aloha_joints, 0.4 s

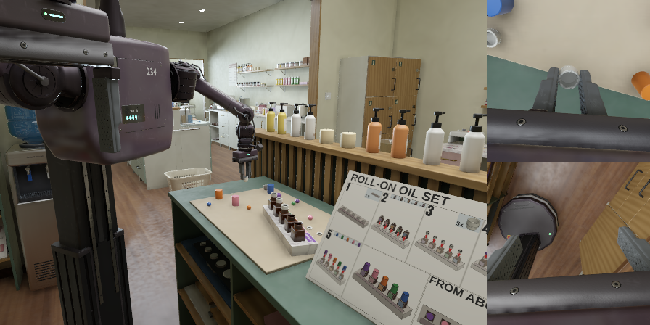R joints -5 132 15 105 -84 42 115, 402 -400 427, 0 0 -100, 0 -100 0, 110. L joints 77 125 -112 89 -57 8 -148, 86 664 93, 0 1 -100, -40 -92 -1, 22. Torso joints 859. Base. Camera 666 -571 478, -42 88 -23, 90 43 -1
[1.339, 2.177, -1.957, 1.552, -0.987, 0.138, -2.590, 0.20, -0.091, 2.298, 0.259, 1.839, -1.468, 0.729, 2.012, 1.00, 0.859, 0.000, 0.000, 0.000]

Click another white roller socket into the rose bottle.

[1.308, 2.202, -1.780, 1.826, -1.122, 0.045, -2.364, 0.12, -0.093, 2.297, 0.260, 1.840, -1.466, 0.728, 2.015, 1.00, 0.860, 0.000, 0.000, 0.000]
